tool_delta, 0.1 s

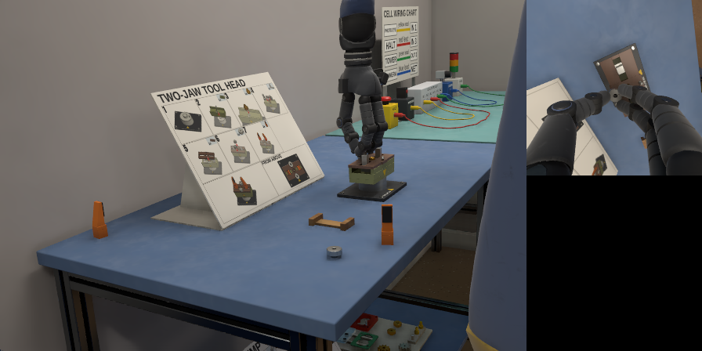R 199 268 1272, 0 100 0, 50 0 -87, 10, tips 0 -18 176, 15 15 177, -15 15 178. Camera 1233, -2 25 97, 100 7 0

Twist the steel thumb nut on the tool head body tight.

R501501502500500539490t500504499i500499500m500498499
